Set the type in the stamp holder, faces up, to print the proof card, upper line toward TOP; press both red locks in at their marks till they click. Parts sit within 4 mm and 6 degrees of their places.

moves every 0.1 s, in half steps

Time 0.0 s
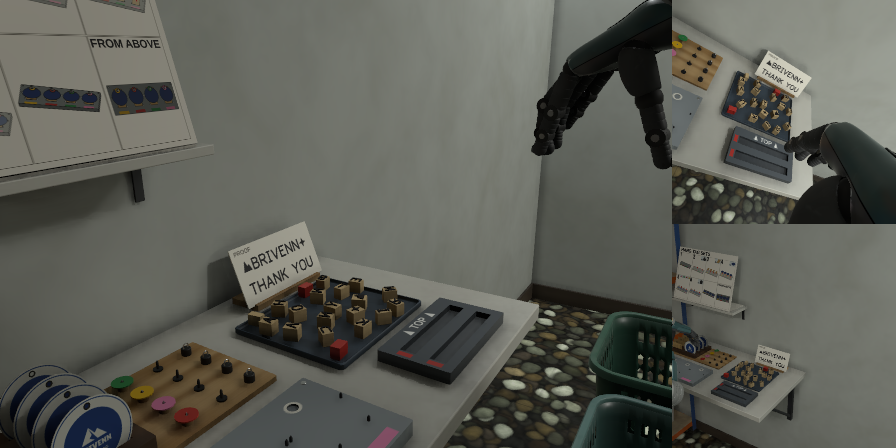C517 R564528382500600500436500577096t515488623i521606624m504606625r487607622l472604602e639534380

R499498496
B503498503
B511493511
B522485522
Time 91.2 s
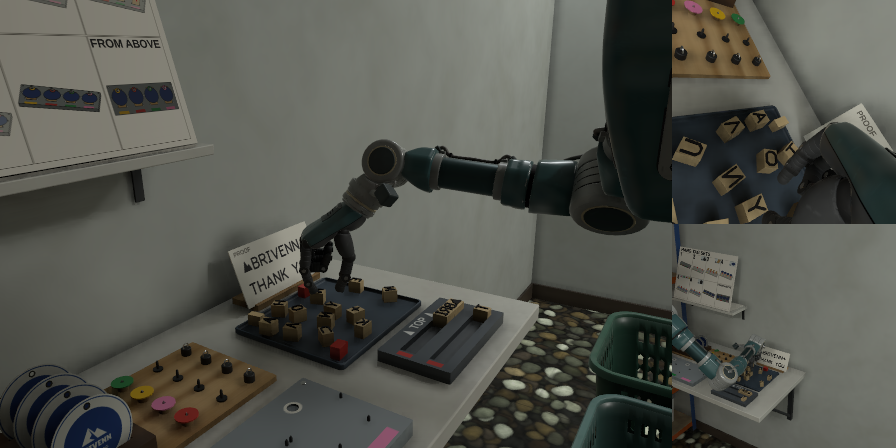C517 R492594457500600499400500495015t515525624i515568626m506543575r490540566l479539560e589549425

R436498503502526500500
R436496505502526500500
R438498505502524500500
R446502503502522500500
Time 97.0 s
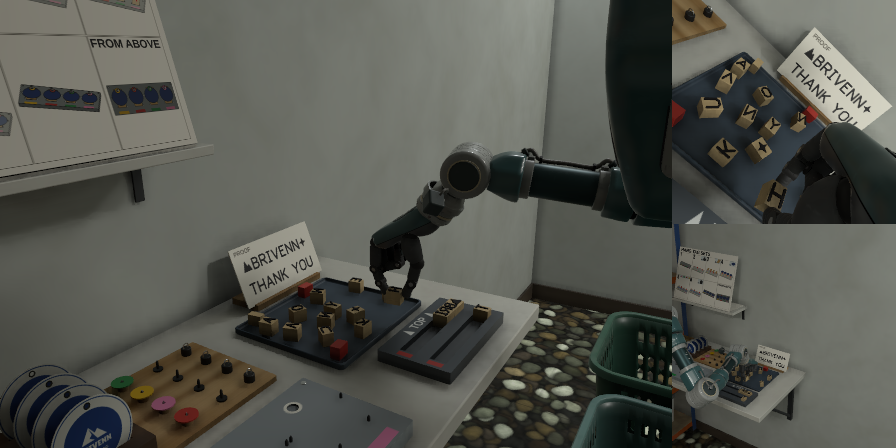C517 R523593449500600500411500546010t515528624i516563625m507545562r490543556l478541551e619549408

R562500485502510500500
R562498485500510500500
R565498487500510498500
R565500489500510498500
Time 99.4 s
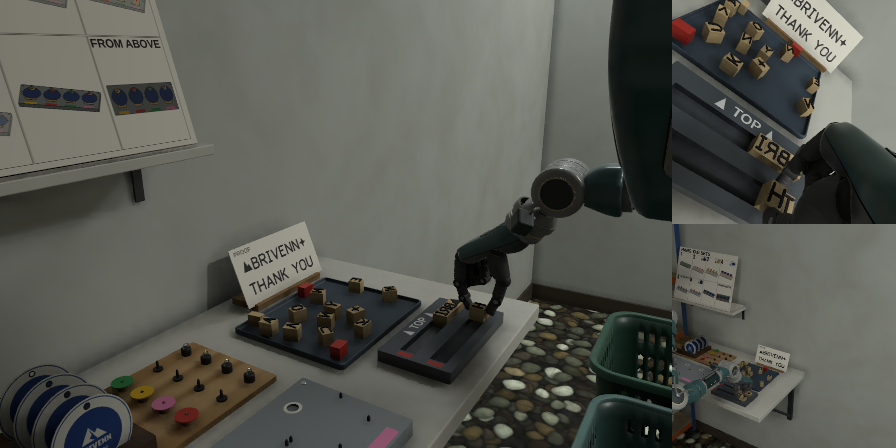C517 R553598444501600501420500560010t515528624i516563625m507545562r490543556l478541551e641541384

R496502503502496500500
R498504500
R498504498
R498506498
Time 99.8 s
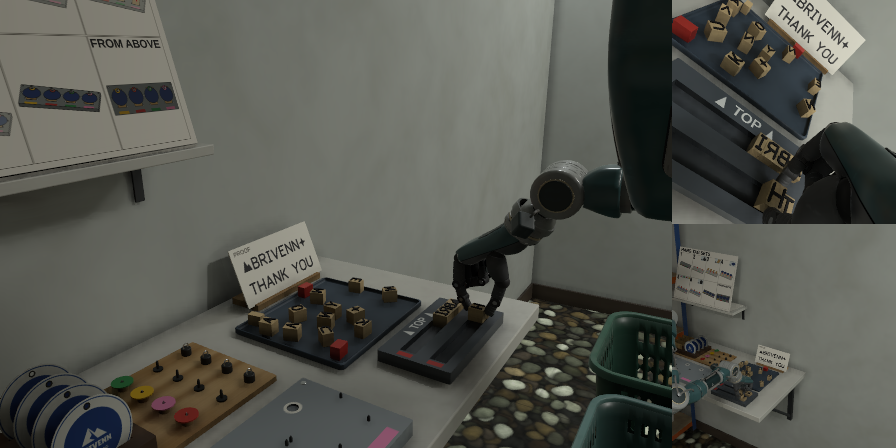C517 R553598444501600502419500558010t515528624i516562625m507545562r490543556l478541551e641541384

R498506498
R498498498
R498496498
hold
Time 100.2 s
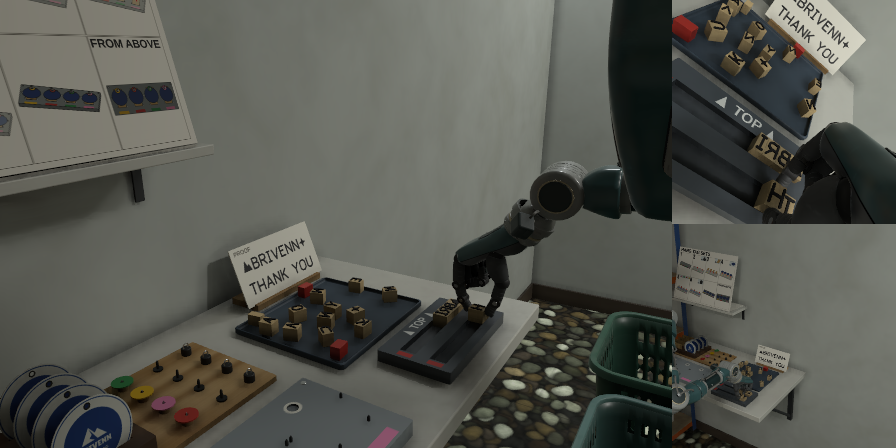C517 R553599444501600502419500558010t515528624i516562625m507545562r490543556l478541551e640541384

hold
hold
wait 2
R498502498
R498504498
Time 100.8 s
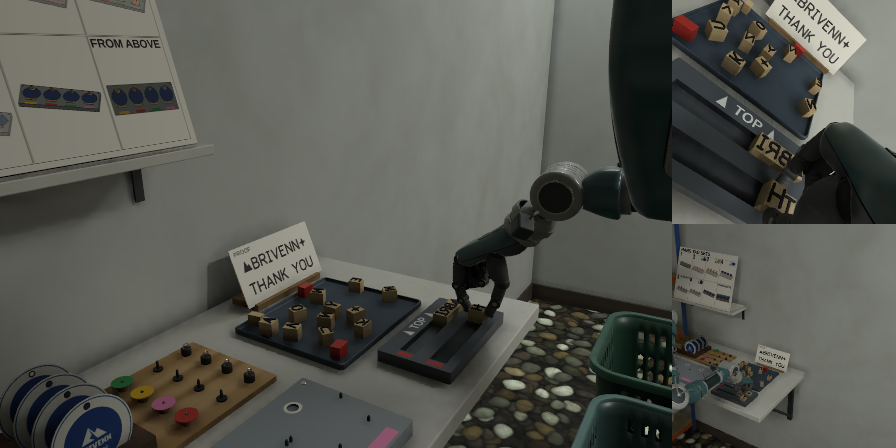C517 R553599444501600502419500558010t515528624i516562625m507545562r490543556l478541551e640541384

R500504498
R500504498
R500504498
R500504500
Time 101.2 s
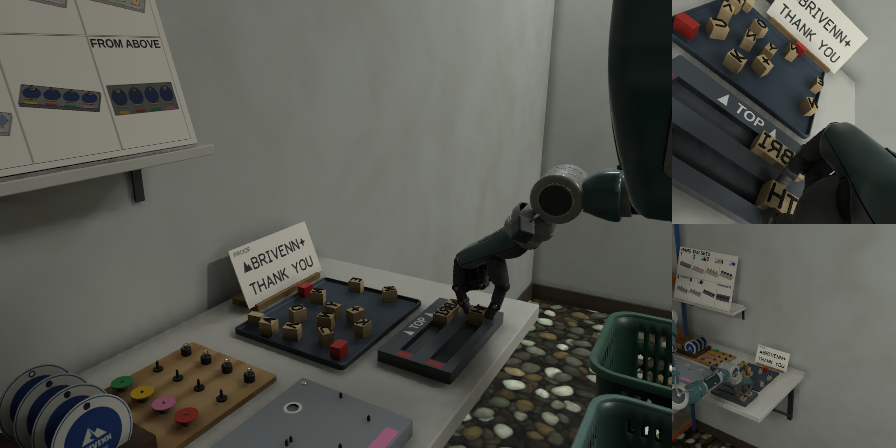C517 R553600444501600502419500558010t515528624i516562625m507545562r490543556l478541551e640541384

hold
hold
R500500500
hold
R500500500
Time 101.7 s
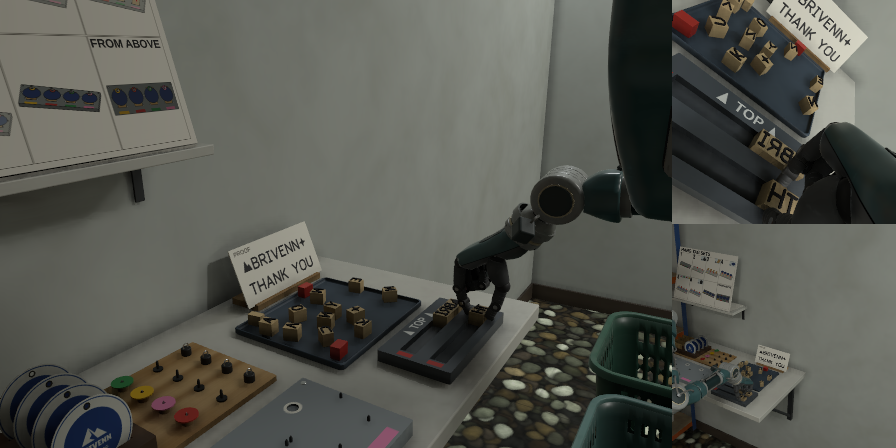C517 R553600444501600502419500558010t515528624i516562625m507545562r490543556l478541551e640541384

R500500500
hold
hold
Rt501511497i501491498
hold
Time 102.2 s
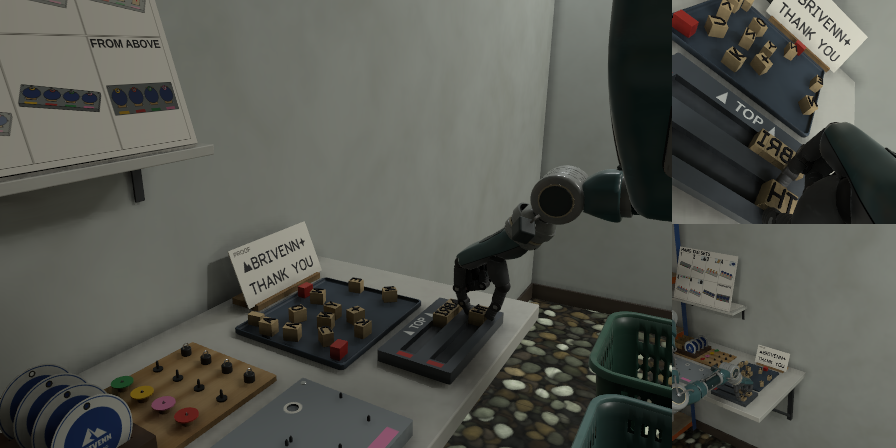C517 R554600445501600502419500558010t515528624i516562625m507545562r490543556l478541551e640541384

hold
R502500500
hold
hold
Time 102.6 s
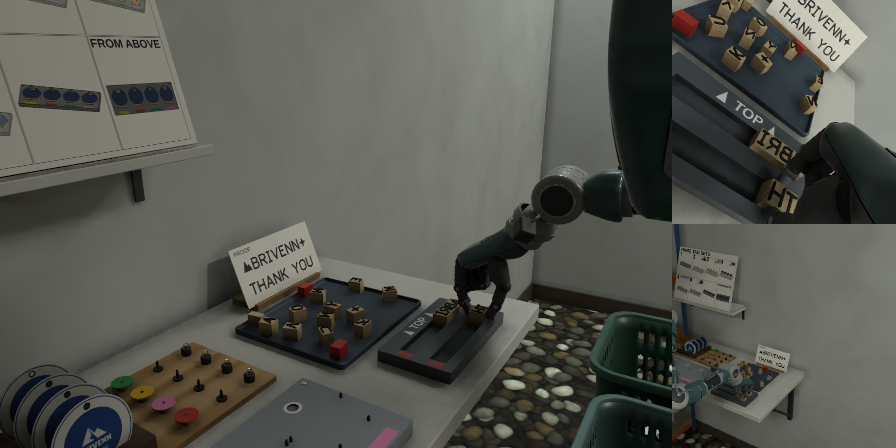C517 R554600445501600502419500558010t516529624i515563626m507545562r490543556l478541551e641541384

hold
hold
Rt500507498i501493498
Rt500502500i500498500
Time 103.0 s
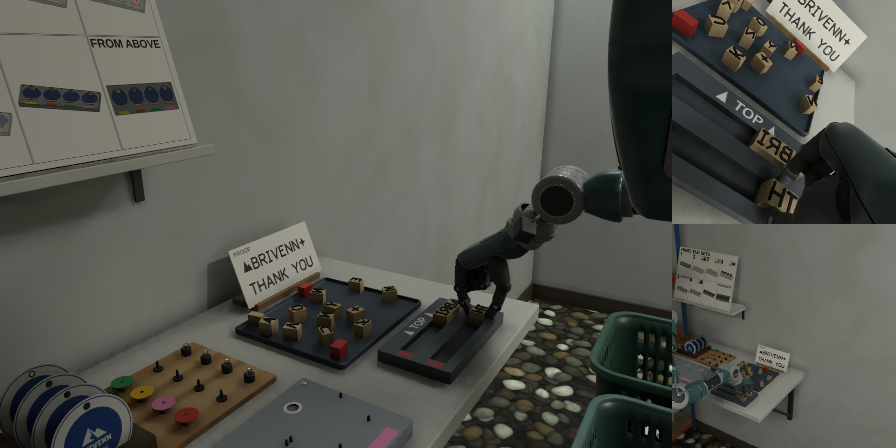C517 R554600445501600502419500558010t516529624i515563626m507545562r490543556l478541551e641541384

Rt500499500i500501500
Rt500499500i500501500
Rt500498500i500502500
Rt500497500i500502500
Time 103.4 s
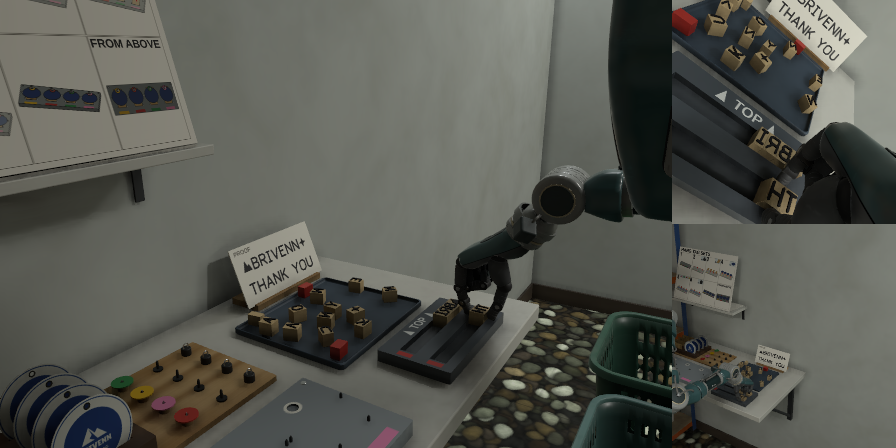C517 R554600445501600502419500558013t516527624i515565626m507545562r490543556l478541551e641541384

Rt500498500i500502500
Rt500500499i500502500
Rt500502500
Ri499502499
hold
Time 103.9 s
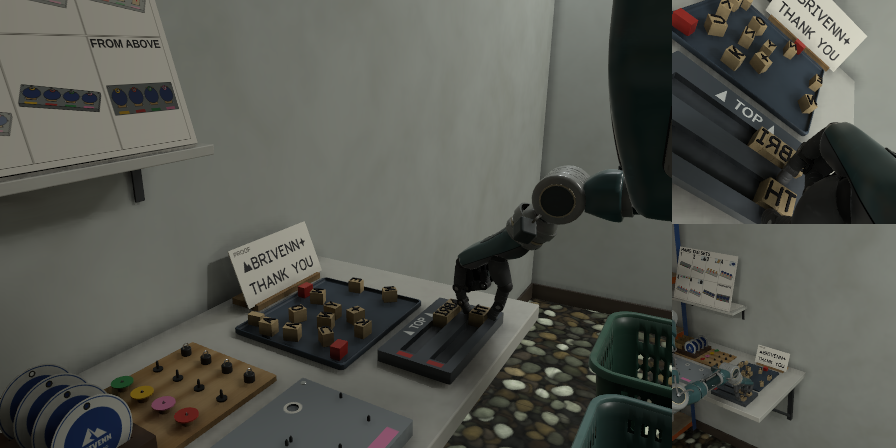C517 R554600445501600502419500558014t516527624i515568626m507545562r490543556l478541551e641541384

R498500498i500502500m500499503r500499502l500499502
Rt499499500i501500500m500499506l501497503
Ri500499500m500499507r500498506l501498505
Rm500500506r500499504
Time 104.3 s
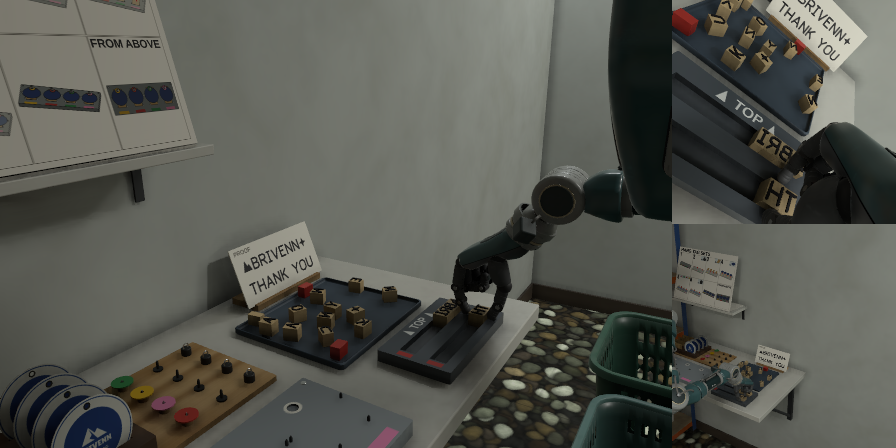C517 R554600445501600502419500558015t515526624i515569625m507543568r490541559l479539554e641541384

R498492498m500500502l500499503
R497480496m499500502r500500502l500500502
R497472496m499500502
R496470499r500500502l501500502
